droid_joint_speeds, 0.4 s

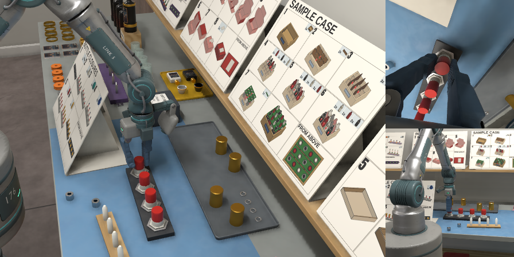R joints -11 37 109 -1 35 74, 541 94 57, -1 -1 -100, 89 46 -1, 29. Torso joints 167. Base. Camera 713 -993 881, -2 84 -54, 100 4 2

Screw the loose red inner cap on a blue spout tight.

[0.02, 0.01, -0.01, 0.01, 0.01, 0.50, 1.00, 0.000, 0.000, 0.000, 0.000]
